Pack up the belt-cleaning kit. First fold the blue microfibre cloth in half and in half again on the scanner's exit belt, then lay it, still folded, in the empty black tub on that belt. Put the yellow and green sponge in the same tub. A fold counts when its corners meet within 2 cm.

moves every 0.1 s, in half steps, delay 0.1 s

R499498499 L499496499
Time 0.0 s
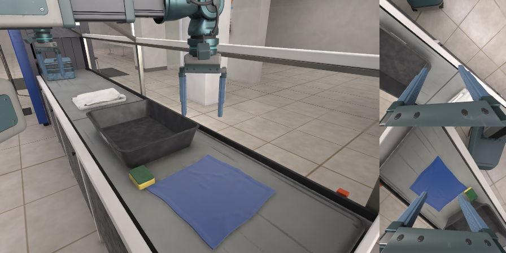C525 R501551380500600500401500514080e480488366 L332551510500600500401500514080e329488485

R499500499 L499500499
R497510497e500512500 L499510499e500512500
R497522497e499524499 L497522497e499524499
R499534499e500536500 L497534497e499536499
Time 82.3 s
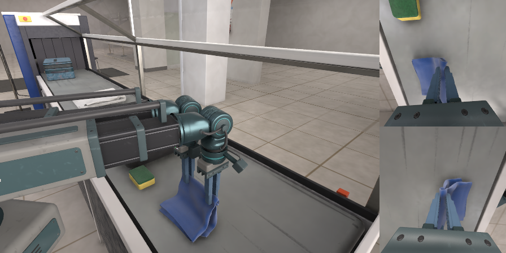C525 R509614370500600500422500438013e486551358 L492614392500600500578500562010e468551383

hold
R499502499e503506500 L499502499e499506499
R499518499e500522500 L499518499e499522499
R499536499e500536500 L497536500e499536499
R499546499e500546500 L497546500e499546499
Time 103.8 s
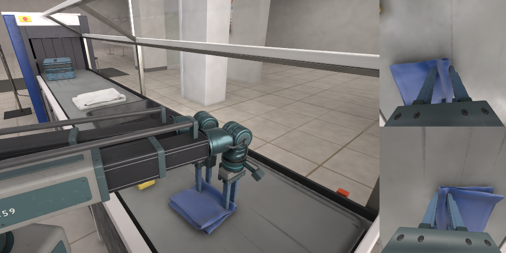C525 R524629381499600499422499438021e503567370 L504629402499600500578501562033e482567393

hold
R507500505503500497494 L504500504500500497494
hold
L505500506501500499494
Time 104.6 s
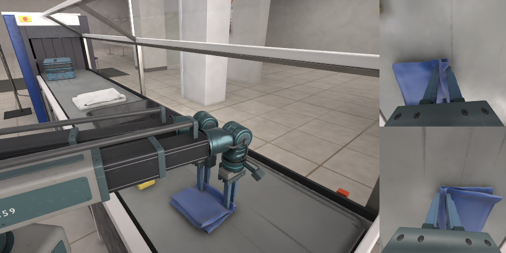C525 R524629381499600499422499438014e503567370 L504629402500600500578501562018e482567393

L502500506
R504500504503500497495
R503500503 L501500504
R501500501503500497504 L500500503503500497494
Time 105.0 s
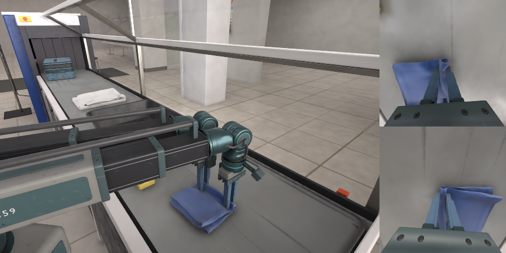C525 R524629381499600500422499438014e503567370 L504629402499600499578501562016e482567393

R501500501500500497500
R500500500 L499500501
hold
R499500499 L496500501500500500504
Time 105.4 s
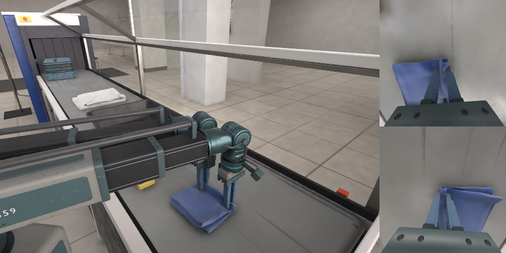C525 R524629381500600500422500438013e502567370 L504629402501600500578500562015e481567392

R496500498 L494500500
R495500497 L494500500
R495500497500500500504 L493500498
R493500495 L492500497
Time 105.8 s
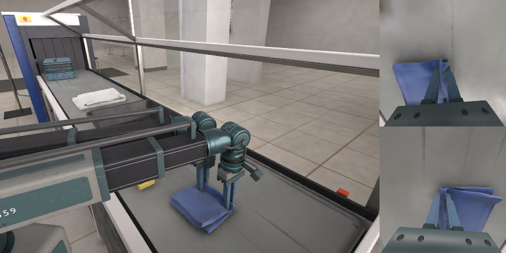C525 R524629381501600500422501438012e501567369 L504629401501600500578499562014e480567392

R492500494 L492500497
L490500495
R491500492 L490500495
L490500495
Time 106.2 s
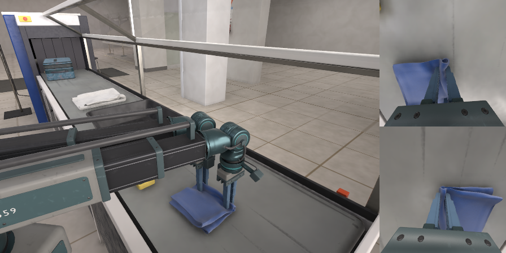C525 R524629381501600501422501438012e501567369 L504629401501600500578499562014e480567392

R489500494499500501504 L488500495
L488500495500500503504
L488500495
R491500492 L486500493
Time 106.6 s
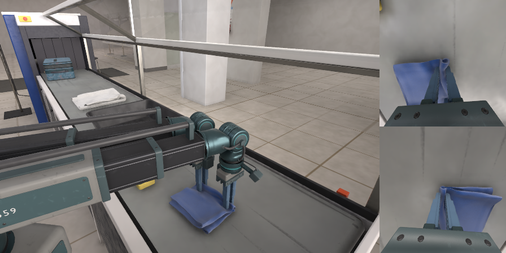C525 R523629381502600501422502438011e500567368 L503629401502600500578499562014e479567391

hold
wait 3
L492500497500500503528
L494500500
L501500504
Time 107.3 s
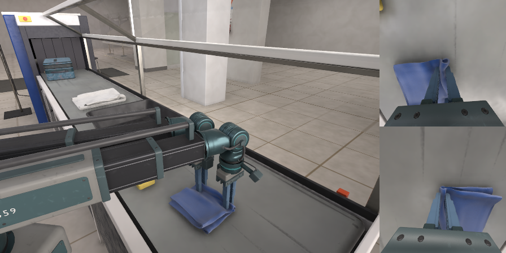C525 R523629381502600501422502438011e500567368 L503629401502600500578498562014e479567391

L509500510
L515500514
R492500494 L512500511
L504500504
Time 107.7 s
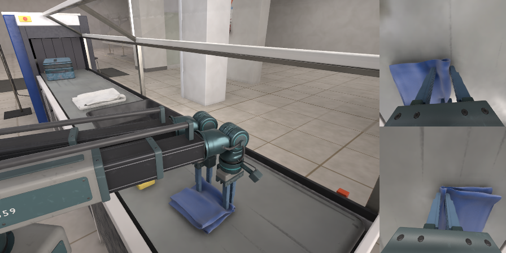C525 R523629381501600501422502438011e500567368 L505629403501600500578499562040e481567392

hold
hold
R492496494 L499496501
R492486494e497486497 L499486501e497486497
R492476494e499476499 L499476501e497476497
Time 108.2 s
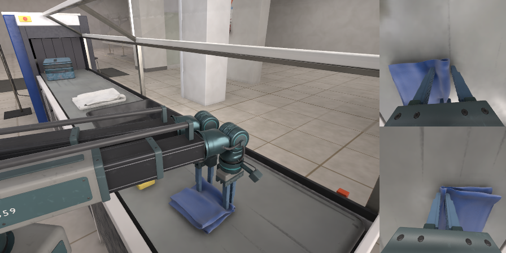C525 R523629381501600501422502438011e500566368 L506629403500600500578500562042e483566393

R493474495499500501504e499476499 L497474500e497476497
R496482498
L499492499
hold
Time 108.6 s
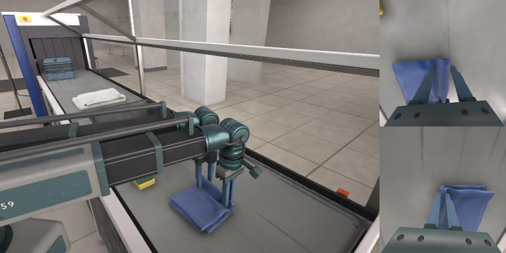C525 R522626380500600500422500438010e499563368 L505626403500600500578500562042e482563393

hold
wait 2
L503496503
L505496506
L504496504
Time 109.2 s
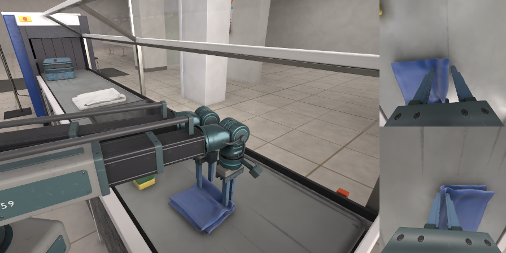C525 R522626380500600500422500438010e499563368 L506626403500600500578500562042e482563393

hold
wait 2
R499504499e501508499 L499504499e503508500
R499514499e501518499 L499514499e503518500
R497518500e501522499 L499518499e503522500
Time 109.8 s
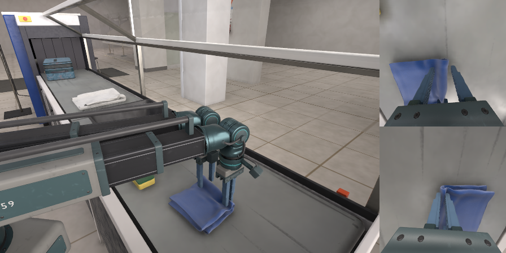C525 R522626380500600500422500438010e500563368 L507626404500600500578500562042e483563394

R497510500e501514499 L499510499e503514500
hold
hold
L500498500500500500494
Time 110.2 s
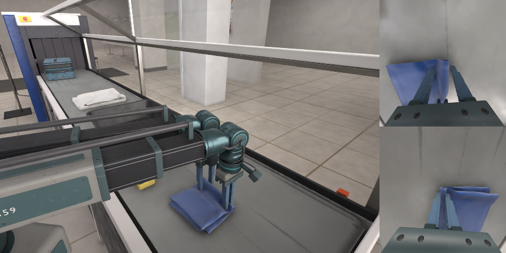C525 R522629380501600500422501438010e500566368 L507629404500600500578500562041e483566394

hold
hold
hold
L501498501501500499494
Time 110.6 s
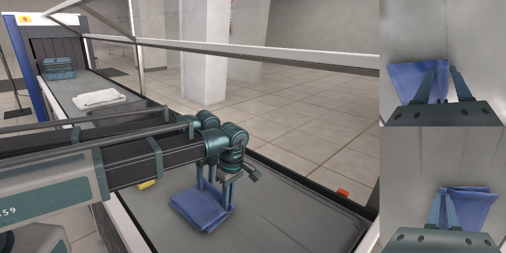C525 R522629380500600500422500438010e500566368 L506629404500600500578501562036e484566394

hold
L503498503501500499494
hold
L503498503501500499494
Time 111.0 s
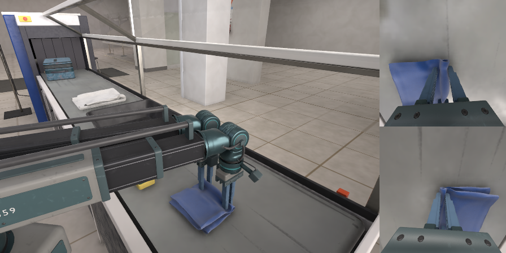C525 R522629380501600500422500438010e500566368 L506629403499600500578501562026e484566394

hold
L503498503501500499494
hold
L501498504500500497494
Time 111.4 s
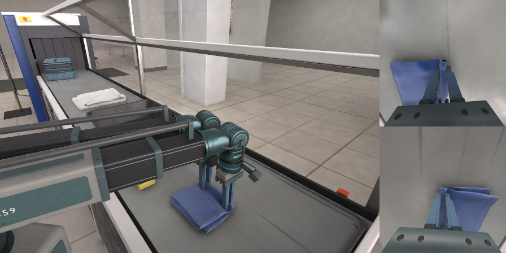C525 R522629380501600500422500438010e500566368 L506629403499600500579501562017e484566394

hold
L502498506501498499495
hold
hold
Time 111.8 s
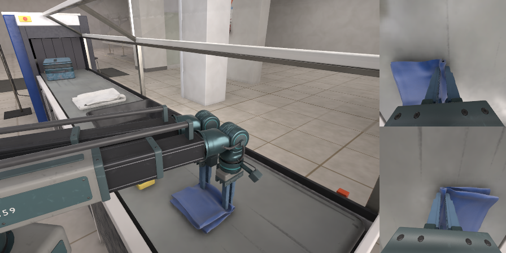C525 R522629380501600500422500438010e500566368 L506629403500600499578501562013e483566394

L501498504
L500498503501500499496
hold
L499498501501500499504
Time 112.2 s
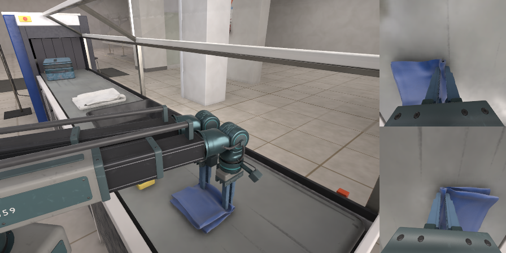C525 R522629380500600500422500438010e500566368 L506629403500600500578501562012e483566394

L497498500
L497498500
L494498500
L493498498
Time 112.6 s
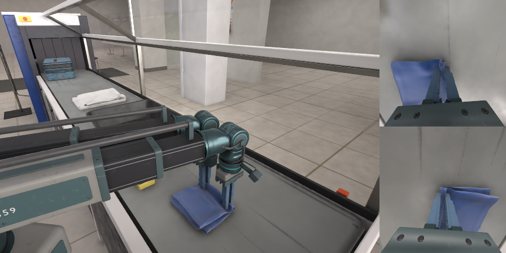C525 R523629380500600500422500438010e500566368 L506629403500600500578500562011e483566393

L493498498500500500504
L492498497
L492498497
L490498495
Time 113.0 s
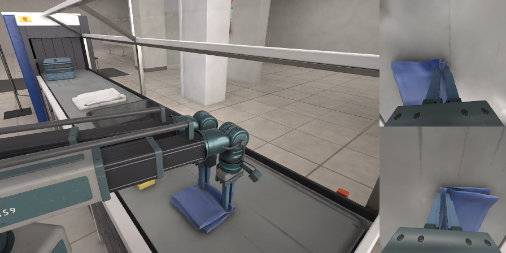C525 R522629380500600500422500438010e500566368 L505629403501600500578499562010e482566393

L490498495
L490498495
L490498495
L490498495
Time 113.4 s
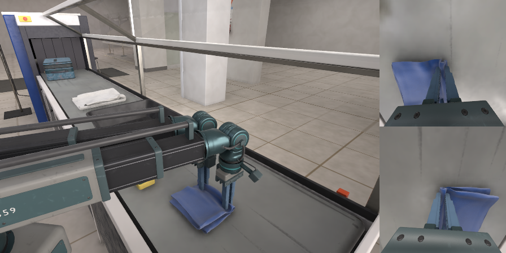C525 R522629380500600500422500438010e500566368 L505629402501600501578499562010e481566392

L490498495
L490498495
hold
hold
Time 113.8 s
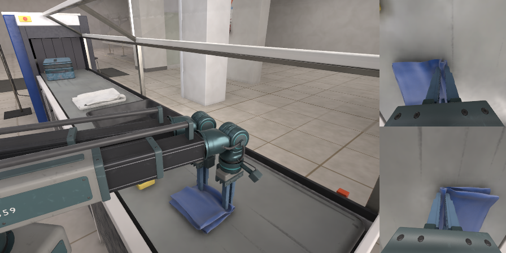C525 R522629380500600500422500438010e500566368 L504629402501600501578499562010e480566392

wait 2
R497494500 L493496498
R497486500e499488499 L493486498e499488499
R497472500e499474499 L493472498e499474499
R497458500e500462500 L495458497e501462499
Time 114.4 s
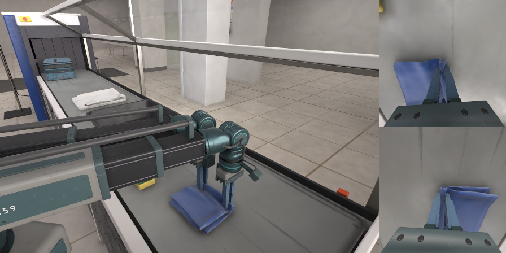C525 R523628380500600500422500438010e500565368 L504628401501600500578499562010e480565391

R497444500e501456499 L496446498500500500504e501456499
R499436499e501454499 L497436500e503454500
R499436499e501454499 L497436500e503454500
R499436499e501456499 L499436499e503456500
